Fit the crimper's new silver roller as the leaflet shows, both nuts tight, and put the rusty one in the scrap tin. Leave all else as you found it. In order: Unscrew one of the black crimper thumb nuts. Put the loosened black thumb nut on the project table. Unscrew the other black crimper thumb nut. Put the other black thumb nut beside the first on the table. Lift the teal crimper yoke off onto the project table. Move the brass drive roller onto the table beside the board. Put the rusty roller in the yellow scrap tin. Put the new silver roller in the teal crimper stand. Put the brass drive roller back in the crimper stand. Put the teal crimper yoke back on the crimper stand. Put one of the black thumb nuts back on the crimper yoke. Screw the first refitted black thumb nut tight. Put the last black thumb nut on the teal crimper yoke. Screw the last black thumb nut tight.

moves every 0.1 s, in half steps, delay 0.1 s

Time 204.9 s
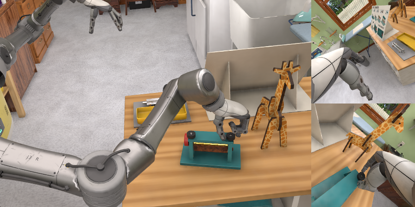C533 R546662445499600501598501519016t515527634i516573636m507547580r489543571e462629374 L437623585500600500402500482104t509510633i525388635m506387635r489387631e345625607

Rt501506500i500494500
Rt500503499i500497499
Rt501507498i501493498m500500499r500500499
Rt501511497i502489497m500500496r500500497
Rt501513496i502487496
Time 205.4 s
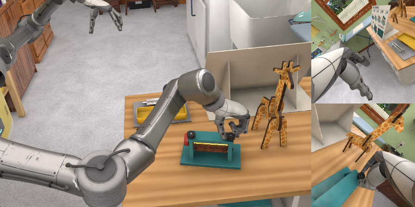C533 R546662445499600501598501519011t515531634i517570636m507547579r489543570e462629374 L437623585500600500402500482104t509510633i525388635m506387635r489387631e345625607

Rt501513497m500500496r500500497
Rt501513497m500500497r500500497
Rt501512497m500500497r500500497
Rt501513497m500500497r500500497
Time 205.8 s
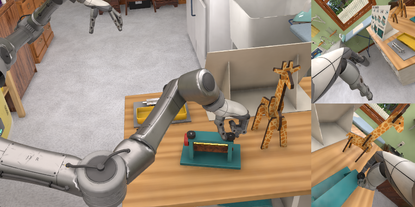C533 R546662445499600501598501519011t515531634i517569635m507547574r489543566e462629374 L437623585500600500402500482104t509510633i525388635m506387635r489387631e345625607

Rt501513497m500500497r500501497
Rt501513497m500500497r500501497
Rt501512497m500500497r500501497
Rt501512497m500500497r500501498
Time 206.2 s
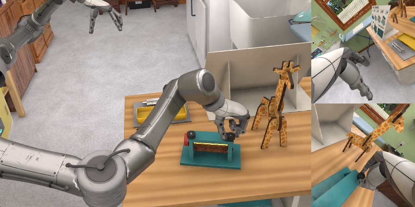C533 R546662445499600501598501519011t515531634i517569635m507547570r489544562e462629374 L437623585500600500402500482104t509510633i525388635m506387635r489387631e345625607

Rt501512497m500501498
Rt501512497r500502499
Rt501513497m500501499
Rt501513497
R499498499500494500500t501512497
R499498499500472500500t501512497
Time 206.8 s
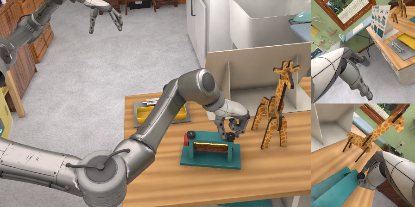C533 R546662445499600501598501520011t515531634i517569635m507548568r489547560e462629374 L437623585500600500402500482104t509510633i525388635m506387635r489387631e345625607

R497498497500450500500t501513497
R497498497501438499500t501513497
R497498497501436499500t501512497
R497498497503436500500t501512497
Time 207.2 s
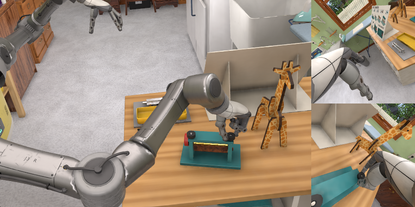C533 R546662445499600500585501553011t515531634i517569635m507548568r489547560e462628370 L437623585500600500402500482104t509510633i525388635m506387635r489387631e345625607

R499498499503436500500t501512497
R499498499503436500500t501512497
R497498497500436500500t501512497
R499496499500442500500t501512497
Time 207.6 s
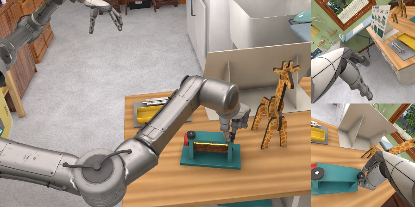C533 R546662445499600501552500586011t515531634i517569635m507548568r489547560e463625375 L437623585500600500402500482104t509510633i525388635m506387635r489387631e345625607

R499498499501466499500t501512497
R497498497501488499500t501512497
R496498496500498500500t501513497
R497498497t501513497
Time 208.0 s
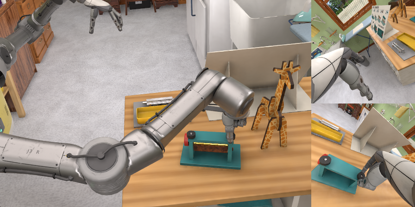C533 R546662445500600501532499595011t515531634i517569635m507548568r489547560e464623378 L437623585500600500402500482104t509510633i525388635m506387635r489387631e345625607

Rt501512497
Rt501512497
Rt501513497
R497496497t501513497
Rt501513497
R497494497t501512497
Rt501512497
R497498497t501512497
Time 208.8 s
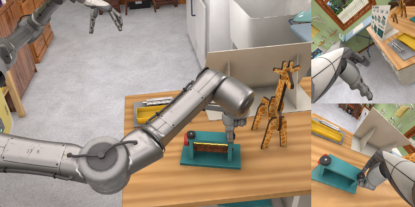C533 R546662445499600501532500595011t515531635i517569635m507548568r489547560e464623379 L437623585500600500402500482104t509510633i525388635m506387635r489387631e345625607

Rt501513497
Rt501512497
Rt501512497
Rt501512497
Rt501512497
Rt501512497
Rt501512497
Rt501512497
Rt501512497
Rt501512497
Rt501512497
Rt501512497
Rt501512497
Rt501512497
Rt501512497
Rt501512497
Rt501512497
Rt501512497
Rt501512497
R497498497t501512497
Rt501506499i501494499
Rt500499500i500501500
hold
Rt500499500
Rt500499500i500500499
Rt500498500i500501500
Rt499497500i500503500
hold
Rm500499505r500498504
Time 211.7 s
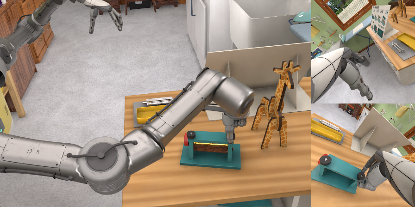C533 R546662445499600501532500595017t515527635i517573635m507548568r489547560e464623378 L437623585500600500402500482104t509510633i525388635m506387635r489387631e345625607

Rm500499506r500499506
Rm499500506r500499506
Rt500501500m499500507r500499506
Rm500500502
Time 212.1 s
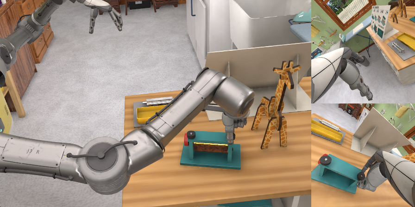C533 R546662445499600501532500595018t515526635i517575635m507547574r489545567e464623378 L437623585500600500402500482104t509510633i525388635m506387635r489387631e345625607

Rm500500502r500499503
Rm500500502r500499502
hold
R497498497500516500500m500500502
R497498497500542500500m500500502
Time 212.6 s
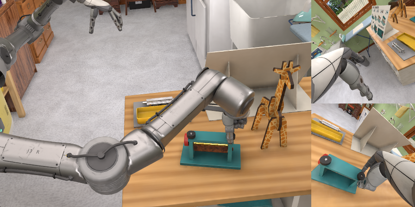C533 R546662445499600501533500594017t515527635i517575635m507547578r489543571e464624377 L437623585500600500402500482104t509510633i525388635m506387635r489387631e345625607

R497498497500558500500
R496498499500562500500
R497500500500562500500
R497498500500564500500
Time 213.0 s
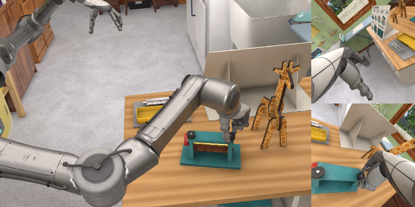C533 R546662445499600500568501573017t515527635i517575635m507547580r489543571e462627371 L437623585500600500402500482104t509510633i525388635m506387635r489387631e345625607

R499500499500564500500
R497500497499564499500
R499500499499562499500
R499498499500562500500
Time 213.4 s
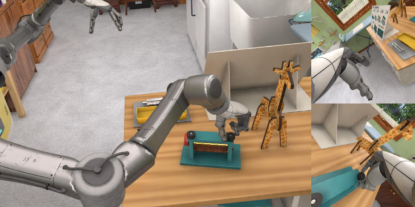C533 R546662445499600500594500534017t515527635i517575635m507547580r489543571e462629372 L437623585500600500402500482104t509510633i525388635m506387635r489387631e345625607

R499498499499564501500
R499498499499564501500
R497500500497564500500
R497500500497564500500
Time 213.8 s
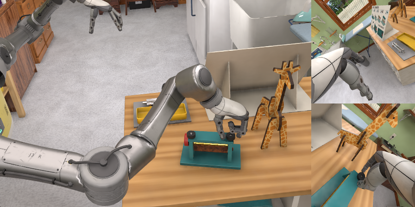C533 R546662445499600501599501489017t515527635i517575635m507547580r489543571e464630381 L437623585500600500402500482104t509510633i525388635m506387635r489387631e345625607

R499498499499564501500
R499498499499562501500
R497498497499562501500
R496498499496564501500
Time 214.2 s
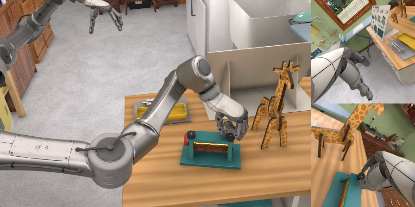C533 R546662445500600502584501446017t515527635i517575635m507547580r489543571e465630395 L437623585500600500402500482104t509510633i525388635m506387635r489387631e345624607

R496500499496548501500
R494498500499522501500
hold
hold
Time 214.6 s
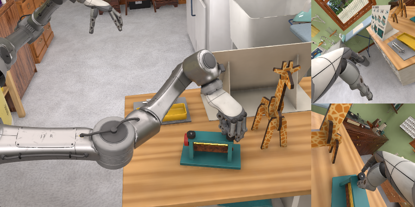C533 R545662445499600501566501425017t515527635i517575635m507547580r489543571e465629403 L437623586500600500402499482104t509510633i525388635m506387635r489387631e345624607

hold
hold
hold
hold
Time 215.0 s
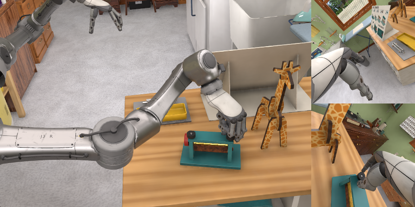C533 R545662445499600501566501425017t515527635i517575635m507547580r489543571e465629403 L437623585500600500402500482104t509510633i525388635m506387635r489387631e345624607

hold
Rt501504500i500498500
Rt501506500i500495500
Rt501506500
Rt500501500i500495500
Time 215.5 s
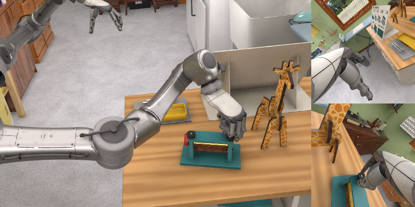C533 R545662445499600501566501425012t515531635i517572636m507547580r489543571e465629403 L437623585500600500402500482104t509510633i525388635m506387635r489387631e345624607

Rt500504499i500497499
Rt501509498i501493498m500500498r500500498
Rt501513496i501489496m500500496r500500497
Rt501513496i501489497r500500497
Rt501513496i501489497m500500497r500500497
Rt501513496m500500497r500500497
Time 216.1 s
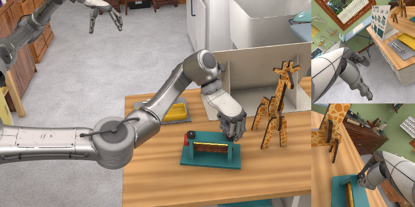C533 R545662445499600501566501425010t516532634i516571635m507547576r489543568e465629403 L437623585500600500402500482104t509510633i525388635m506387635r489387631e345624607

Rt501513497m500500497r500500497
Rt501513497m500500497r500501497
Rt501513497m500500497r500501497
Rt501513496m500500497r500501497
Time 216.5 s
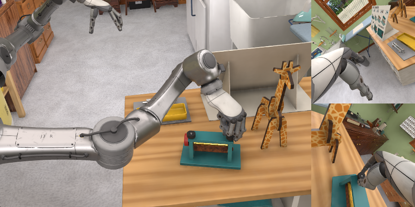C533 R545662445499600501566501425010t516532634i516571635m507547572r489544564e465629403 L437623585500600500402500482104t509510633i525388635m506387635r489387631e345624607

Rt501513496m500500497r500501497
Rt501513496m500501497
Rt501513497r500501499
Rt501513497r500502499
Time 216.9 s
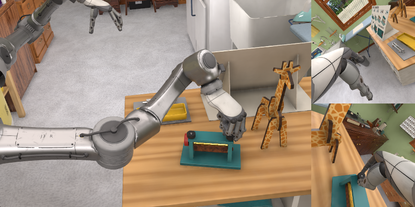C533 R545662445499600501566501425010t516532634i516571635m507548568r489546560e465629403 L437623585500600500402500482104t509510633i525388635m506387635r489387631e345624607

Rt501513497m500501499
Rt501513496
R499498496500494500500t501513496
R499498496500466500500t501513496
R499498496501440499500t501513496
R497498494501426499500t501513497
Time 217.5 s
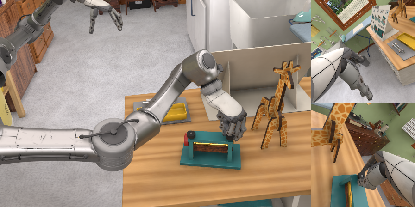C533 R545662445499600500577501437011t516532634i516571635m507549567r489547560e465630396 L437623586500600500402500482104t509510633i525388635m506387635r489387631e345625607

R497498494501424499500
R499498496503424500500t501513497
R497498497503422500500
R497498497503422500500
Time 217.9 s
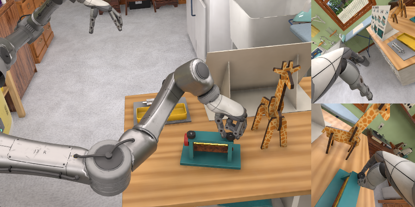C533 R545662445499600500599501486011t516532634i516571635m507549567r489547560e463632380 L437623585500600500402500482104t509510633i525388635m506387635r489387631e345625607

R497498497503424500500t501512496
R499498496503424500500t501512497i502488497
R499498496503424500500
R499498496503426500500t501512497
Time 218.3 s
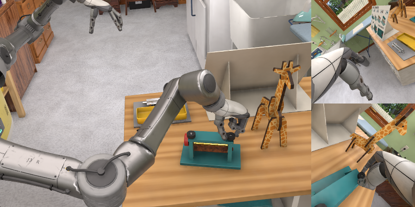C533 R545662445499600499591501541011t516533634i516571635m507549567r489547560e461631372 L437623585500600500402500482104t509510633i525388635m506387635r489387631e345625607

R499498496503428500500
R499498496503430500500
R499498496503428500500
R497498497503428500500
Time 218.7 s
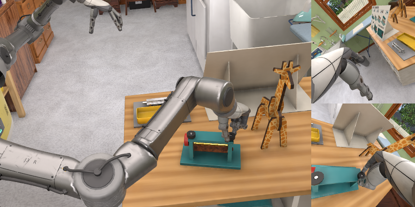C533 R545662444499600500559501581011t516533634i516571635m507549567r489547560e463627374 L437623585500600500402500482104t509510633i525388635m506387635r489387631e345625607

R499498499503448500500t501511497
Rt501511497
Rt501512497
hold
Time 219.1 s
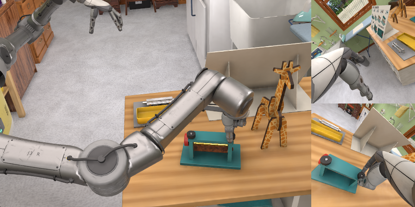C533 R545662444500600501532500595011t516533634i516571635m507549567r489547560e464625379 L437623585500600500402500482104t509510633i525388635m506387635r489387631e345625607

hold
hold
R497496497
hold
hold
R497494497
hold
R497498497
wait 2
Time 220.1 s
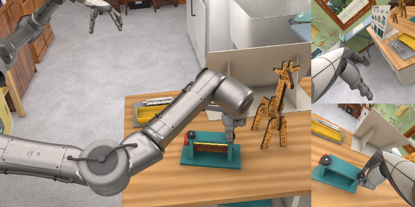C533 R545662444499600501533500595012t515532635i516572636m507549567r489547560e464625378 L437623585500600500402500482104t509510633i525388635m506387635r489387631e345625607

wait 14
Rt501509498i501492498
Rt500502500i500498500
Rt500499500i500501500
hold
Rt500499500
Rt500499500i500501500
Rt499497500i500503500
hold
Rt499497500i500501500m500499503r500499503
Ri500499500m500499506r500499505
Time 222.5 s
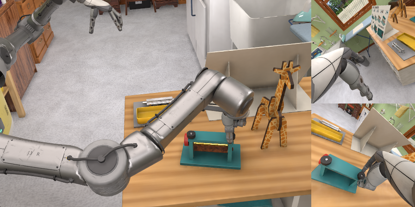C533 R545661444499600501533500595017t515529635i516576636m507549567r489547560e464625378 L437623585500600500402500482104t509510633i525388635m506387635r489387631e345625607

Ri500498500m500499506r500499506
Rm500500507r500499506
Rm499501504r500499505
Rm499501503r500498504
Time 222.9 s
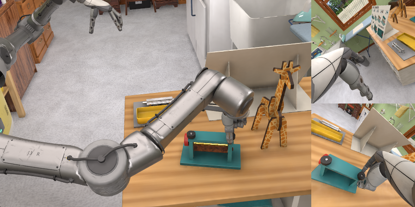C533 R545661444499600501533500595017t515527635i516574636m507548576r489545568e464625378 L437623585500600500402500482104t509510633i525388635m506387635r489387631e345625607

Rm500500502
R497498497500506500500m500500502r500499502
R499500499500528500500m500500502
R499500499500552500500m500500502
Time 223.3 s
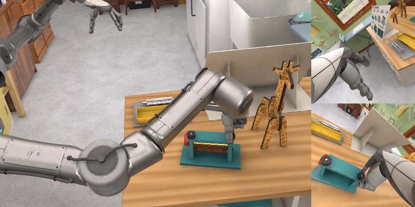C533 R545661444499600500536500593017t515527635i516574636m507548578r489543571e463626377 L437623585500600500402500482104t509510633i525388635m506387635r489387631e345625607

R497498497500562500500
R496498499500562500500m500499501
R499500499500562500500
R499500501500564500500
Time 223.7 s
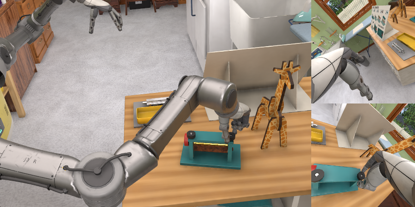C533 R545662444499600500573501569017t515527635i516574636m507547580r489543572e462629371 L437623585500600500402500482104t509510633i525388635m506387635r489387631e345625607

R497498500500564500500
R497498500499562499500
R499498499499556499500
R499500499500536500500
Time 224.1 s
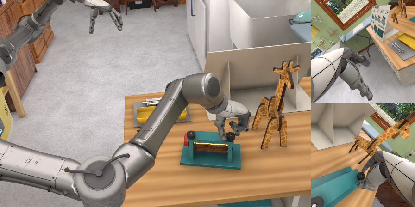C533 R546661445499600501596500529017t515527635i516574636m507547580r489543572e462632374 L437623585500600500402500482104t509510633i525388635m506387635r489387631e345625607

hold
R499500496
hold
hold
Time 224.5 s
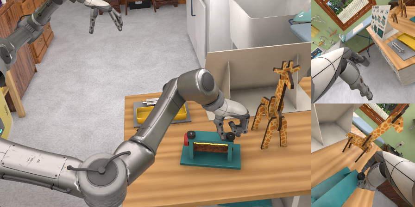C533 R546662445499600501598500519017t515527635i516574636m507547580r489543572e462632375 L437623585500600500402500482104t509510633i525388635m506387635r489387631e345625607

R497498497
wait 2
Rt500502500i500499500
Rt501506500i500495500
Rt501507500i500494500
Rt501506500i500494500
